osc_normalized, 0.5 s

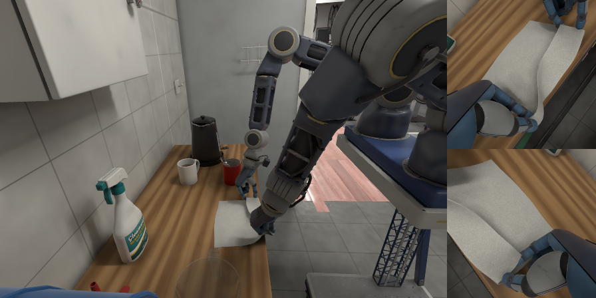R 639 -61 27, -38 15 -91, 91 21 -35, 8, tips 13 25 104, 13 53 106, 5 37 62, -8 33 55. L 591 118 47, -38 -15 -91, -91 21 35, 0, tips 12 -33 106, 14 -44 106, 5 -37 57, -8 -34 51. Camera 662 604 531, 9 -90 -42, -100 -8 -5

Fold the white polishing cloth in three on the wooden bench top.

[0.000, 0.000, 0.000, 0.000, 0.000, 0.000, 0.80, 0.000, 0.000, 0.000, 0.000, 0.000, 0.000, 0.000, 0.000, 0.000, 0.000, 0.000, 0.000, 0.102, 0.074, -0.004, 0.000, 0.000, 0.000, 1.00, 0.000, 0.000, 0.000, 0.000, 0.000, 0.000, 0.000, 0.000, 0.000, 0.000, -0.006, -0.003]
